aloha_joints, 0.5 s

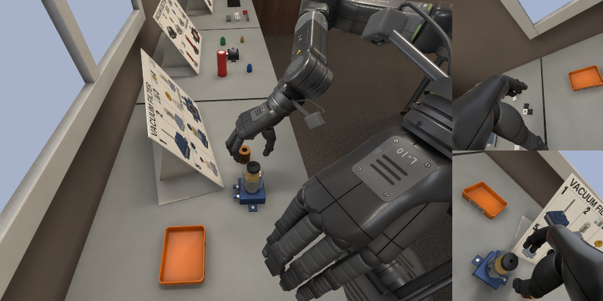R joints 95 60 -98 111 54 -73 75, 506 -290 1007, 0 -1 -100, 96 -29 0, 56, tips 15 11 124, 24 82 125, 6 82 125, -10 40 66, -21 39 60. L joints 82 -6 -35 69 21 -109 38, 584 -14 1200, 0 0 -100, -100 0 0, 96, tips 15 12 123, 21 -106 124, 4 -106 125, -13 -107 122, -28 -104 102. Torso joints 340. Camera 716 47 1457, -26 -62 -74, -91 42 -3
[1.437, -0.113, -0.617, 1.206, 0.367, -1.901, 0.657, 1.00, 0.015, 0.012, 0.123, 0.021, -0.106, 0.124, 0.004, -0.106, 0.125, -0.013, -0.107, 0.122, -0.028, -0.104, 0.102, 1.649, 1.042, -1.711, 1.944, 0.942, -1.277, 1.314, 0.58, 0.015, 0.011, 0.124, 0.024, 0.082, 0.125, 0.006, 0.082, 0.125, -0.010, 0.040, 0.066, -0.021, 0.039, 0.060, 0.340]

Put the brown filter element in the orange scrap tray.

[1.437, -0.112, -0.616, 1.206, 0.368, -1.900, 0.656, 1.00, 0.015, 0.012, 0.123, 0.021, -0.106, 0.124, 0.004, -0.106, 0.125, -0.013, -0.107, 0.122, -0.028, -0.104, 0.102, 1.604, 1.293, -1.712, 1.927, 1.074, -0.969, 0.821, 0.58, 0.015, 0.011, 0.124, 0.024, 0.082, 0.125, 0.006, 0.081, 0.125, -0.010, 0.041, 0.065, -0.021, 0.039, 0.060, 0.340]
